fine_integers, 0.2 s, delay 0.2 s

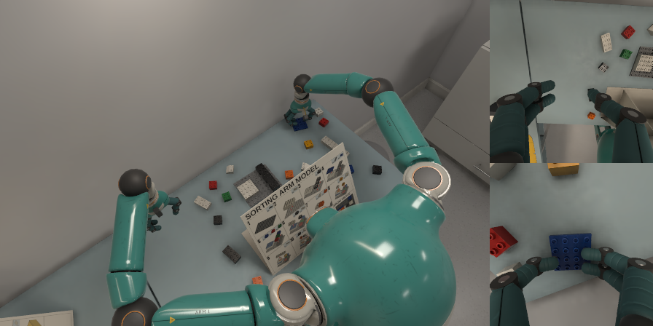R 609 -323 821, 0 0 -100, 40 92 0, 30, tips 0 -26 130, 12 21 130, -12 21 130. L 464 365 1064, 0 0 -100, -1 -100 0, 49, tips 0 34 145, 12 -32 146, -12 -32 146. Base. Camera 4 304 1932, 46 -24 -86, -59 -80 -9
60909,-32329,82125,-6435,-30739,17,2990,0,-2592,12961,1152,2086,13038,-1152,2129,13044,46371,36499,106396,-31413,127,-26,4903,0,3373,14526,1151,-3240,14621,-1152,-3240,14621,0,0,0

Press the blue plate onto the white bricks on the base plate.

60905,-32324,82102,-6433,-30737,17,1705,0,-1976,12968,1152,1303,13036,-1151,1348,13042,46374,36499,106378,-31413,127,-23,4958,0,3400,14530,1152,-3272,14627,-1151,-3272,14627,-4,-1,0
